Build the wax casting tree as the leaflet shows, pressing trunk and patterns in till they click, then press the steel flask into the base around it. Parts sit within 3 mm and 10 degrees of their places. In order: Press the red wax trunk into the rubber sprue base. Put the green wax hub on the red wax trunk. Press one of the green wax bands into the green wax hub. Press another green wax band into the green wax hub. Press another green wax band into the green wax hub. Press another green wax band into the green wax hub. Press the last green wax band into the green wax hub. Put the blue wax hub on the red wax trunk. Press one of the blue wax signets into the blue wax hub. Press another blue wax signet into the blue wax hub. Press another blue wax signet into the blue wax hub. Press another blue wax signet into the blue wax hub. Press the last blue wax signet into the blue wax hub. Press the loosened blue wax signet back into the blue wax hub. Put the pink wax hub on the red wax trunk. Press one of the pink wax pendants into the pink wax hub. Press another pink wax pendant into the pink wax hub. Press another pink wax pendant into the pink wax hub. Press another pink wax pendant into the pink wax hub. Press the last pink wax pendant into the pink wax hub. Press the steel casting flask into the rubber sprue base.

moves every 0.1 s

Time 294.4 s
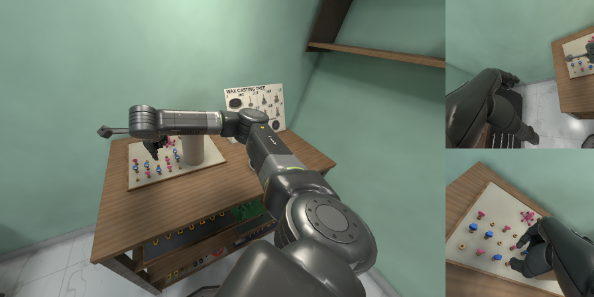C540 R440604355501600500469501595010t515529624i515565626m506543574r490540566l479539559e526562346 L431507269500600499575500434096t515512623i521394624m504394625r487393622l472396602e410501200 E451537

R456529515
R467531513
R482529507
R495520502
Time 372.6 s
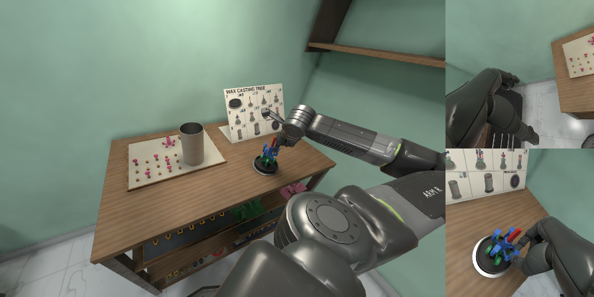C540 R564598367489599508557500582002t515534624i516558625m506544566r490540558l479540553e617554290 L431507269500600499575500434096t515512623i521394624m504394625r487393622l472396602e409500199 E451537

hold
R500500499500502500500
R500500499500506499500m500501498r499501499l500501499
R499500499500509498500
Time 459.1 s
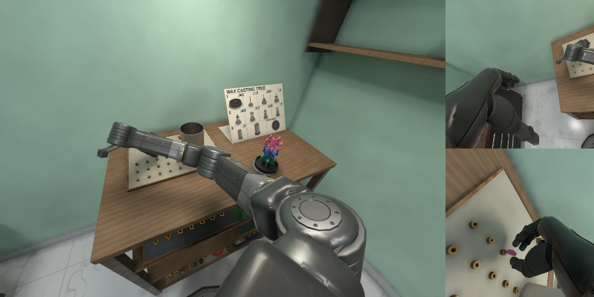C540 R430621375538591518457500590018t515531624i524563626m506564625r490540566l478540559e501588331 L431507269500600499575499434096t515512623i521394624m504394625r487393622l472396602e410501200 E451537

R501510498
hold
hold
Rt500503500i500496500m500497500
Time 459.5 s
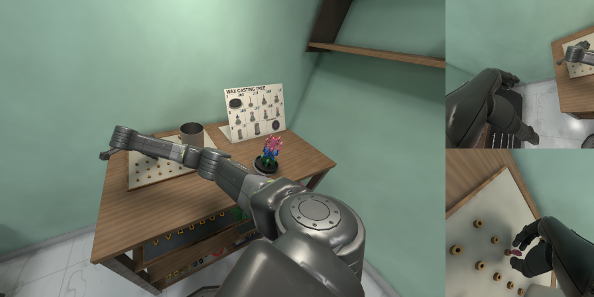C540 R430624375538591518457500590018t515531624i524563626m506564625r490540566l478540559e501589331 L431507269500600499575500434096t515512623i521394624m504394625r487393622l472396602e410500200 E451537

Rt500505500i500494500m500495500
Rt500505500i500493499m500495500
Rt500504500i500493499m500495500
Rt500504500i500494500m500495500
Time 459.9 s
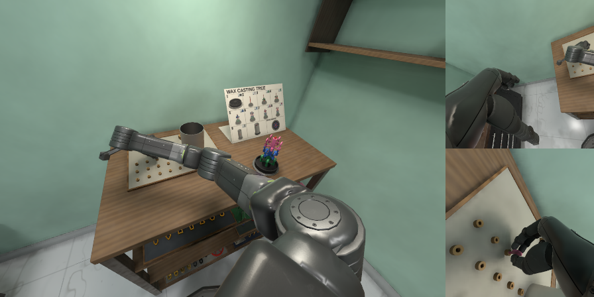C540 R430624375538591518457500590006t515536624i524555625m506558625r490540566l478540559e501589331 L431507269500600499575500434096t515512623i521394624m504394625r487393622l472396602e410500200 E451537

Rt500504500m500495500
R501498498t500499500i499500500m500494500
R501492499t500504499i499498499m500498499
R501484499t501510497i499496498m500498498r500500498l501500498
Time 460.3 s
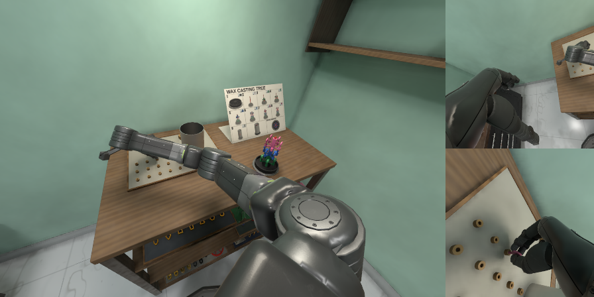C540 R430623375538591518457500590003t515535625i524554626m506553626r490540566l478540559e501589331 L431507269500600499575500434096t515512623i521394624m504394625r487393622l472396602e410500200 E451537

R501480499t501514495i499494497m500498497r500500497
R501482498t501512496r500500497l501500497
R500488498i498493498m499494497r500500497
Rr500500497l500500498
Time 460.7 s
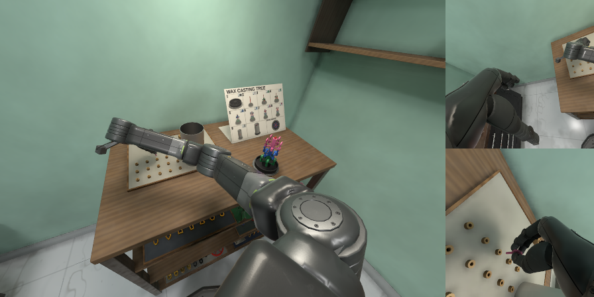C540 R430617375537591518457500590001t515538624i524554625m506555625r490540562l479540556e501586332 L431507269500600499575500434096t515512623i521394624m504394625r487393622l472396602e410500200 E451537

Rr500500497l500500498
hold
Rm500495498r500501497l500501498
Re496494501
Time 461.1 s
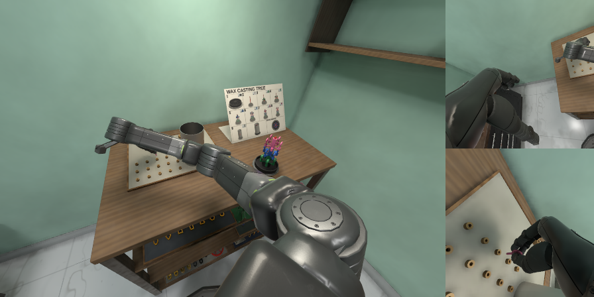C540 R430617375538591518457500590001t515538624i523553626m506554625r490540559l479540554e501586332 L431507269500600499575500434096t515512623i521394624m504394625r487393622l472396602e410500200 E451537

Rr500501498l500501498e498486505
Re500479508
Rr499501498l500501498e500477508
R501499499500500500500e499477507
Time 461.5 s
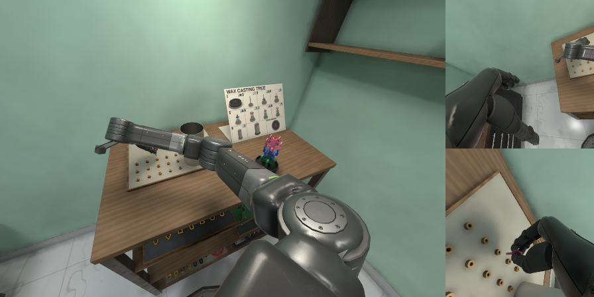C540 R430617375538591518457500590001t515538624i523553626m506555625r490541557l478541552e502580335 L431507269500600499575500434096t515512623i521394624m504394625r487393622l472396602e410500200 E451537

Re498477505
Re497477504
Re496477503
Re495481501
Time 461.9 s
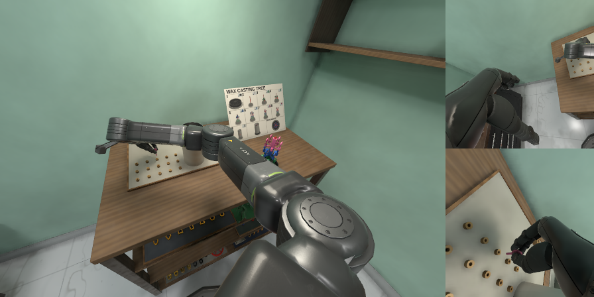C540 R430617376538591518457500590001t515538624i523553626m506555625r490542556l478542551e503571338 L431507269500600499575500434096t515512623i521394624m504394625r487393622l472396602e410500200 E451537

hold
hold
hold
hold
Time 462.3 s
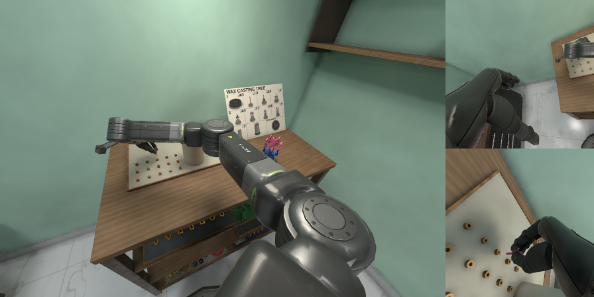C540 R430617376538591518457500590001t515538624i523553626m506555625r490542556l478542551e503568338 L431507269500600499575500434096t515512623i521394624m504394625r487393622l472396602e410501200 E451537

R503490496
R506479494500499500500
R513465490501497501500e512484508
R522458486500496501500e520481511
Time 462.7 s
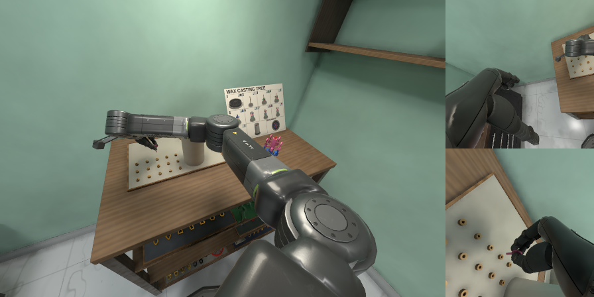C540 R433607373537591519454499589001t515538624i523553626m506555625r490542556l478542551e506565340 L431507269500600499575499434096t515512623i521394624m504394625r487393622l472396602e410500200 E451537

R530454483500496501500e527480512
R534453483500496501500
R538456483500496500500
R542458484500496500500
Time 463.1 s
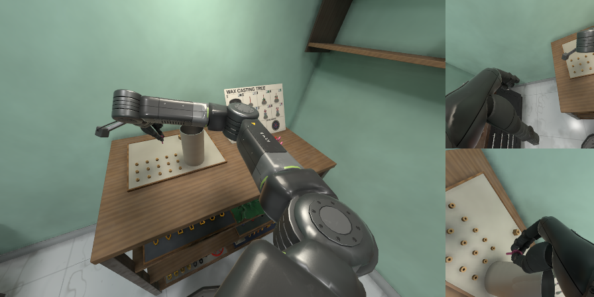C540 R447590367534591522449498586001t515538624i523553626m506555625r490542556l478542551e519558345 L431507269500600499575500434096t515512623i521394624m504394625r487393622l472396602e410501200 E451537

R547461486500495500500
R550465488500495500500
R553470489499496500500e547490503
R554475490499496500500e548491500
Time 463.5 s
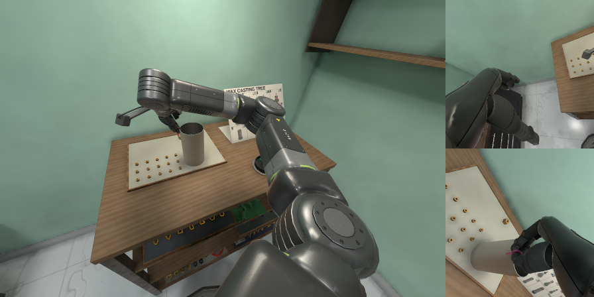C540 R466577363532592524444498583001t515538624i523553626m506555625r490542556l478542551e537553347 L431507269500600499575499434096t515512623i521394624m504394625r487393622l472396602e409501200 E451537

R557480492500496501500
R559485494500495501500
R561490497500495501500
R561494498499495500500
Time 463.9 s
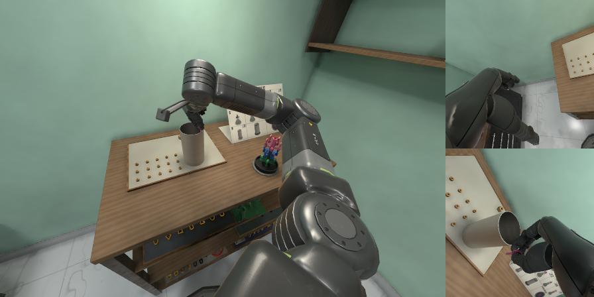C540 R489572362528592527439496579001t515538624i523553626m506555625r490542556l478542551e561552344 L431507269500600499575499434096t515512623i521394624m504394625r487393622l472396602e409501200 E451537

R560498499499496500500
R560501500500496500500
R561504501500496501500
R561507502500496501500
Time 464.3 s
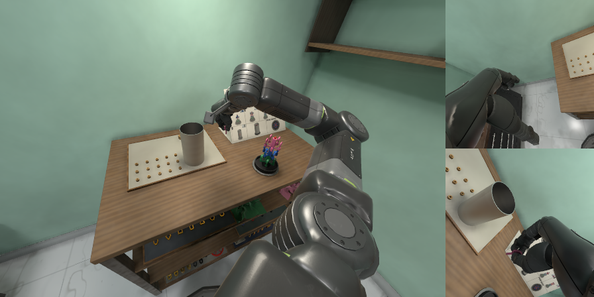C540 R512573363526592528434496575001t515538624i523553626m506555625r490542556l478542551e587555332 L431507269500600499575499434096t515512623i521394624m504394625r487393622l472396602e409501200 E451537

R560509503500495501500e556508448
R559510503500495501500e548510445
R559512504500495501500e541512443
R559514504500496501500t500511496r500501500e533510443
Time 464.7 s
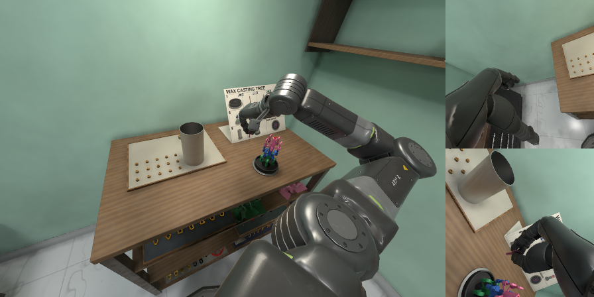C540 R535577365523593530429495570001t515538624i523553626m506555625r490542556l478542551e609559308 L431507269500600499575499434096t515512623i521394624m504394625r487393622l472396602e409501200 E451537

R558515504500496501500e527512445
R557516504500496501500e521513448
R550516503500496501500e513512459
R541517502500497501500
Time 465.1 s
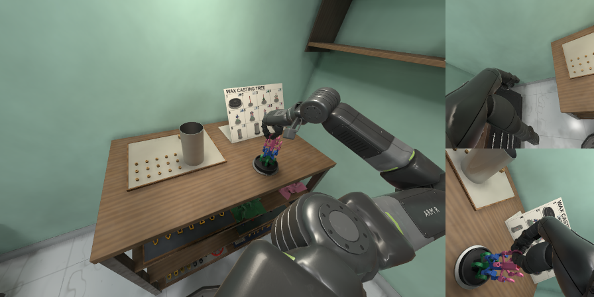C540 R555584367520593530426494567001t514538624i523553626m506555625r490543556l478542551e618564287 L431507269500600499575499434096t515512623i521394624m504394625r487393622l472396602e409501200 E451537

R524517501500498500500
R511517499
R502511498
hold
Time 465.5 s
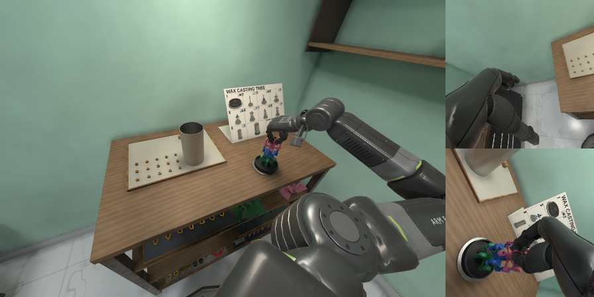C540 R560589367519593531425494566001t514538624i523553626m506555625r490543556l478542551e619566280 L431507269500600499575500434096t515512623i521394624m504394625r487393622l472396602e409501200 E451537

hold
hold
R500502499502497501500
R499504498503496501500
R499507498503496501500
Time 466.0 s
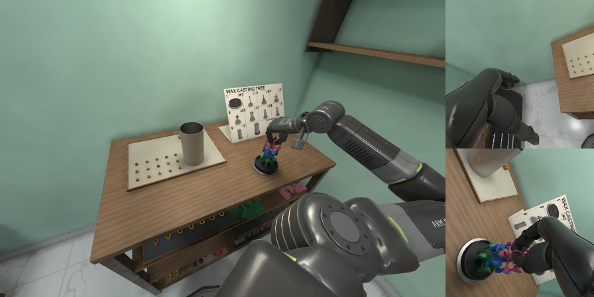C540 R559590367518593533423492563001t514538624i523553626m506555625r490543556l478542551e619567279 L431507269500600499575500434096t515512623i521394624m504394625r487393622l472396602e409501200 E451537

R499508498
R501509499
R501508498
R501506498
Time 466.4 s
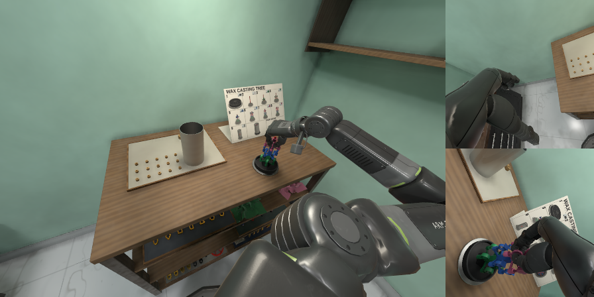C540 R559593367517592535422491562001t514538624i523553626m506555625r490543556l478542551e619567277 L431507269500600499575500434096t515512623i521394624m504394625r487393622l472396602e409501200 E451537

hold
R501500499
R501497499e499502507
Rt502511497i499493497m500496498
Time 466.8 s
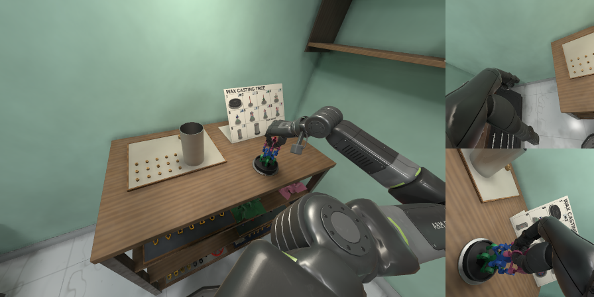C540 R559593367517592535422491562001t514538624i523553626m506555625r490543556l478542551e619568277 L431507269500600499575500434096t515512623i521394624m504394625r487393622l472396602e409501200 E451537

hold
hold
hold
hold
Rt501506498i499497499m499497499
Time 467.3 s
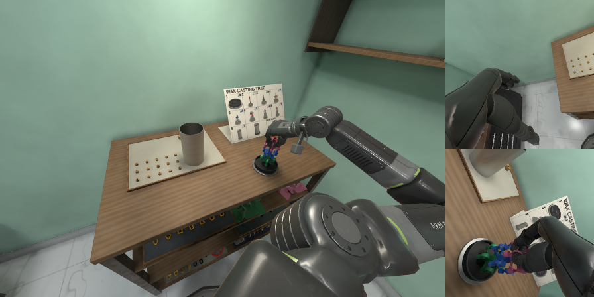C540 R559593367517592534422491562001t515538624i524552625m507555625r490543556l478542551e619569277 L431507269500600499575500434096t515512623i521394624m504394625r487393622l472396602e409501200 E451537

Rt500499500i500499500m500499500
Ri500501500m500501500
Rt500499500i500502500m500502500
Rt500498500i500503500m500503500
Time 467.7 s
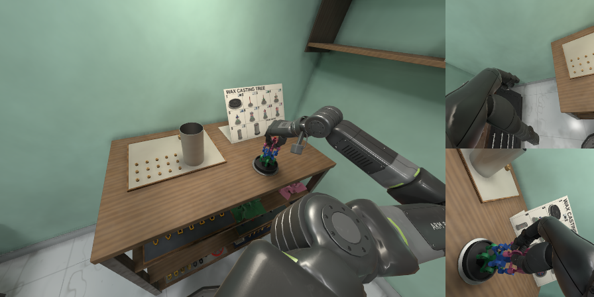C540 R559593367517592534422491562005t515536625i524554626m506557626r490543556l478542551e619569278 L431507269500600499575500434096t515512623i521394624m504394625r487393622l472396602e409501200 E451537

Rt500497500i500503500m500503500
Ri500504500m500503500r500499501l500499501
Rt500499500i500504500r500497503
Rr500498506l501498505
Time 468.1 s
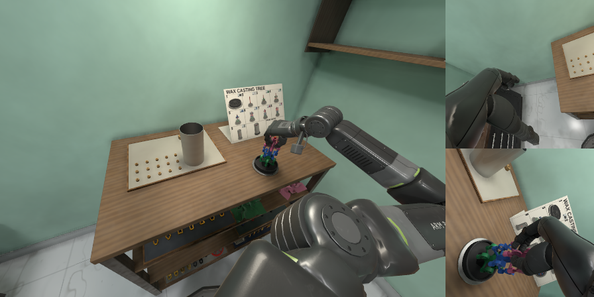C540 R559593367517592534422491562011t514533625i524559626m506560626r490540558l478541552e619569278 L431507269500600499575500434096t515512623i521394624m504394625r487393622l472396602e409501200 E451537

Rl501499504
Rr500500503
R501498498r500500502l500500502
R501494498r500500502
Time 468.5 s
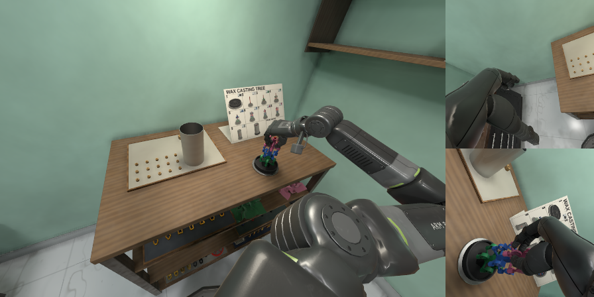C540 R559593367517592534422491562012t515533625i524560626m506560626r490540563l478540556e619569278 L431507269500600499575500434096t515512623i521394624m504394625r487393622l472396602e409501200 E451537

R501487498r500500502l500500502
R500486498r500500502
Rr500500502l500500502
hold
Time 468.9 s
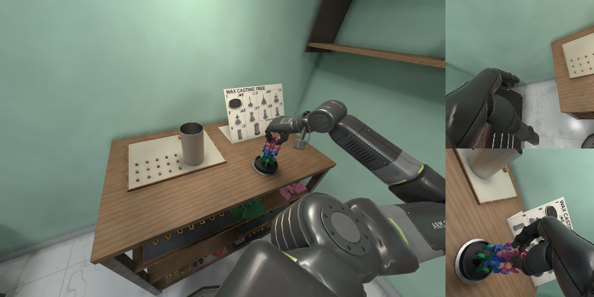C540 R559589367517592534422491562012t515533625i524560626m506560626r490540566l478540559e619567278 L431507269500600499575500434096t515512623i521394624m504394625r487393622l472396602e409501200 E451537

Rr500500501l501500501
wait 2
Rt500493501i500511501m500504500r500500501
Rt498470502i501535499m500519502r500500512l500498506
Rt498449494i500554490m499548495r497523541l499505528
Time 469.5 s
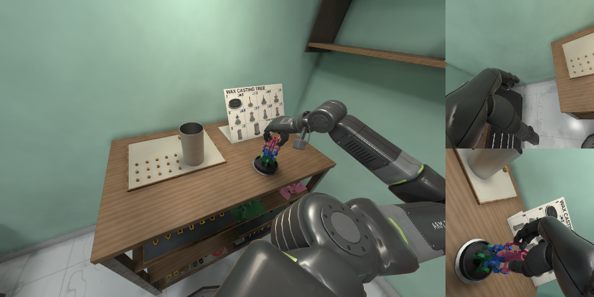C540 R559589367517592534422491562049t513514627i525584627m507573627r490539575l479538564e619568278 L431507269500600499575500434096t515512623i521394624m504394625r487393622l472396602e409501200 E451537

Rt501444482i499552483m498559485r494565545l494539545
Rt500460481i496531485m498547481r495588521l491580522
Ri497517489r500566496l491577494
Rt501493494m499509494r503529489
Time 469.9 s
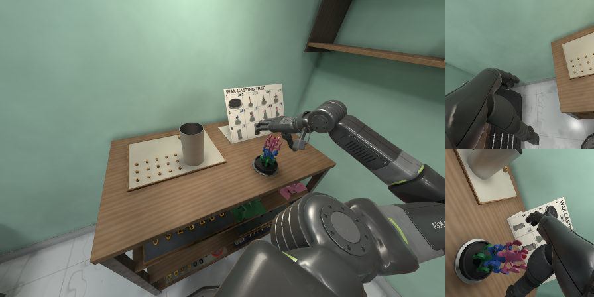C540 R559589367517592534422491562096t513465608i522628609m505629609r486626607l469618592e619568278 L431507269500600499575500434096t515512623i521394624m504394625r487393622l472396602e409501200 E451537

Rt502498497i499504497r503508495l500513488
R500498499t502503503i499497502m500498502r501498502l503496504
R498494499t500510508i500491507m500491507r500491508l503490510
R493489500499500501500t500511509i500489510m500488510r500489509
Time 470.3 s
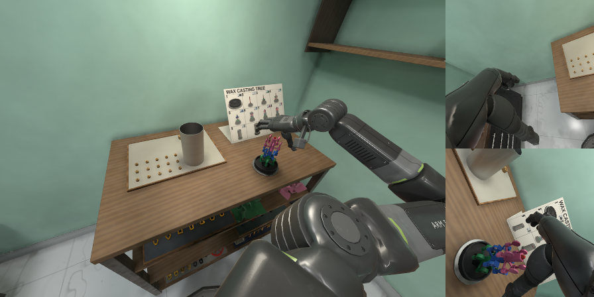C540 R559587367517592534422491562096t515470612i521624612m504624613r487624611l472616594e619567279 L431507269500600499575500434096t515512623i521394624m504394625r487393622l472396602e409501200 E451537

R480488501498499502500t500511507i500489509m500489509r500490508
R466490504496499503500t500502502i500501499m500501499r500497502l500501499e493492537
R453493506495498504500t500503501i500499500m500500499r500497502l500499500e486491550
R446494508494498505500t500496497i500497502m500497502
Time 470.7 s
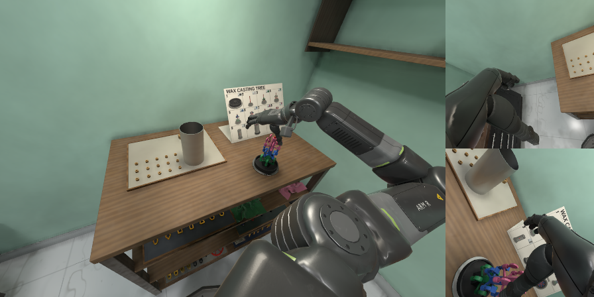C540 R547584369513594530422491561096t515477617i521620615m504620616r488617615l472613596e617564290 L431507269500600499575499434096t515512623i521394624m504394625r487393622l472396602e409501200 E451537

R443493509495498505500t500500499m500496504
R443494509494498505500t500502501i500499500m500501499
R442494510494498506500t500506502i500498500m500500499
R443494511494497506500t500500501i500499500m500498501
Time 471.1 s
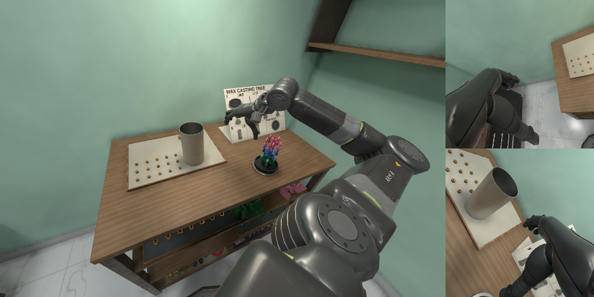C540 R522582373505598521420491560096t515480618i521615618m504618618r488616616l473610598e607559311 L431507269500600499575500434096t515512623i521394624m504394625r487393622l472396602e409501200 E451537

R443493511495497505500t500500501i500501500m500500501
R443492511495498505500t500503502i500499501m500499501
R442491508494498505500t500509503i500496502m500498500
R443491506494498505500t500499500i500500501m500498501l499502498
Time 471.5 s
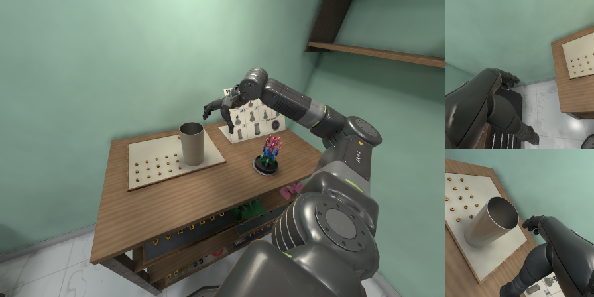C540 R499579377498599513419491558096t515484620i521613620m504616619r488616616l473610598e593556327 L431507269500600499575500434096t515512623i521394624m504394625r487393622l472396602e409501200 E451537

R443492504495498505500
R444494502495498505500t500495498i500502499
R450497501496498504500l500502498e458494524
R460500500e466493517
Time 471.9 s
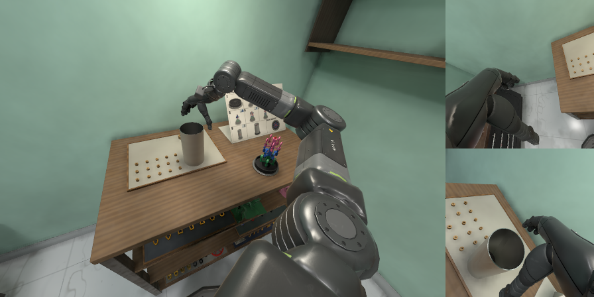C540 R480577378493600506418491557096t515479618i521615619m504615620r488616616l473609599e576554338 L431507269500600499575500434096t515512623i521394624m504394625r487393622l472396602e409501200 E451537

R476505499l499504497
R489509498
R499508499l499505496
Rl499503498
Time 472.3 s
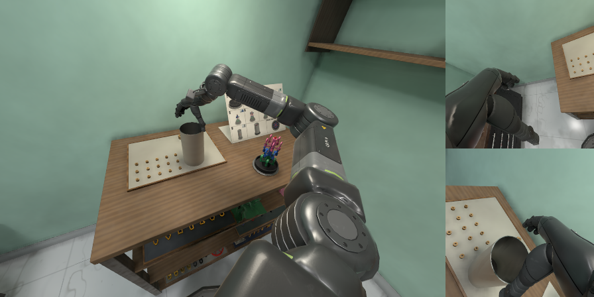C540 R474580379492600506418490556096t515479618i521615619m504615620r488616616l472611597e572553341 L431507269500600499575500434096t515512623i521394624m504394625r487393622l472396602e409501200 E451537

R500500498500500501500
hold
R500499498
R501503498
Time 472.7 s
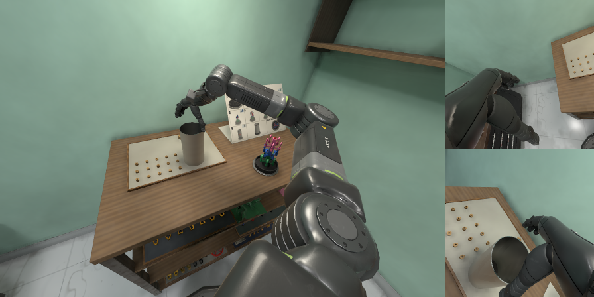C540 R473580379491599506418490556096t515479618i521615619m504615620r488616616l472613596e572554340 L431507269500600499575500434096t515512623i521394624m504394625r487393622l472396602e409501200 E451537

R500511498
R499518497
R499522497
R500521498
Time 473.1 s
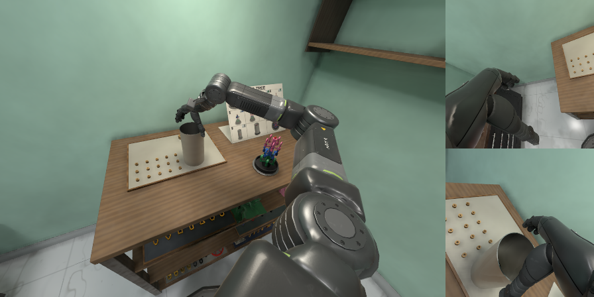C540 R473587378492599506418490556096t515479618i521615619m504615620r488616616l472613596e573555340 L431507269500600499575500434096t515512623i521394624m504394625r487393622l472396602e409501200 E451537

R501520498
R501514498
R500507498
hold
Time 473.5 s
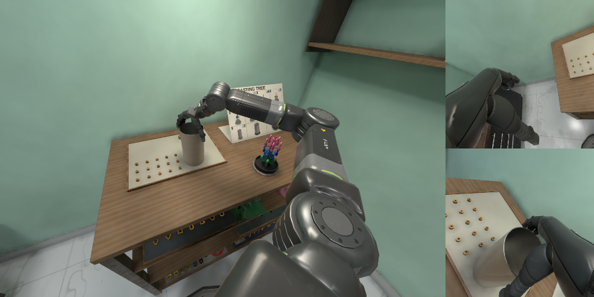C540 R473592378491599506418490556096t515479618i521615619m504615620r488616616l472613596e574556340 L431507269500600499575500434096t515512623i521394624m504394625r487393622l472396602e409501200 E451537

hold
Rt500505503i500495503m500495503r500495503l500495504
hold
Rt500506503i500495503m500495503r500495503
Rt500505503i500495503m500495503r500495503l500494504
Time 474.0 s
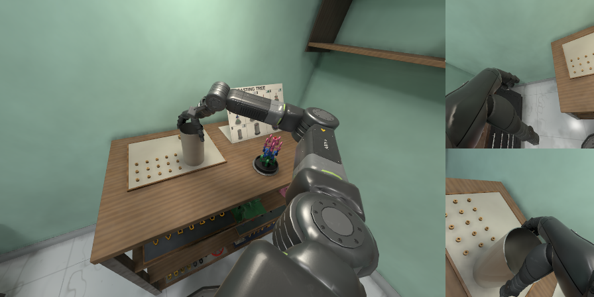C540 R473592378491599506418490556096t515483621i521610622m504610623r488611619l472609600e574556340 L431507269500600499575500434096t515512623i521394624m504394625r487393622l472396602e409501200 E451537

Rt500504502i500495503m500495502r500495502l501493504
Rt500502501i500497501m500495501r500495501
Rt500502500i500498500m500495500r500495500
Ri500499500m500494500r500494500l500501500
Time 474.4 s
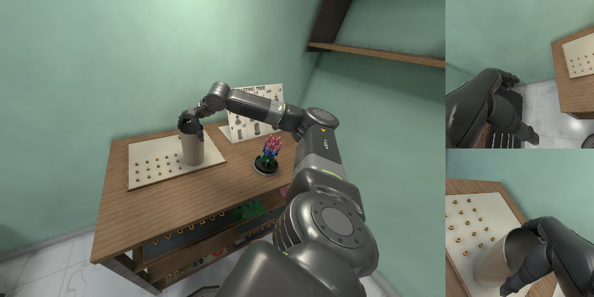C540 R473592378491599506418489556096t515484622i521609623m504605625r488605621l472602604e574556340 L431507269500600499575500434096t515512623i521394624m504394625r487393622l472396602e409501200 E451537

Rt500501500m500494500r500494500
Rt500506502i500497501m500498501r500498500l500498501
Rt500519505i500491503m500495501
Rt501532504i500485504m500491501
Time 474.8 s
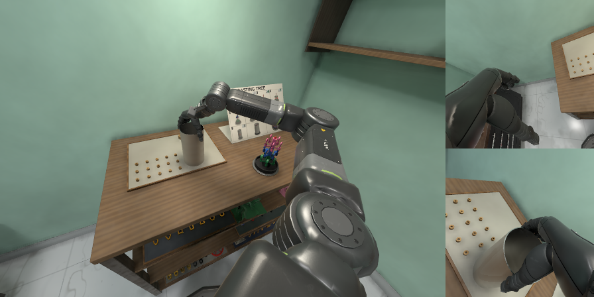C540 R473592378491599506418490556096t515489623i521606623m504603625r488600621l472600604e574556340 L431507269500600499575500434096t515512623i521394624m504394625r487393622l472396602e409501200 E451537

Rt501533503i500484504m500488501
Rt500533503i499479505m500483500r500493501l500499501
Ri499478506m500482500r500492501l500497502
hold
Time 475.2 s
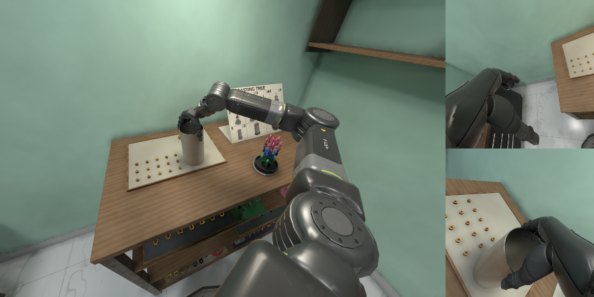C540 R473591378491599506418489556096t516492624i521608623m504602625r487599621l472598606e574556340 L431507269500600499575500434096t515512623i521394624m504394625r487393622l472396602e409501200 E451537

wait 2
R501499499
R501497499
R501493499
R500488498
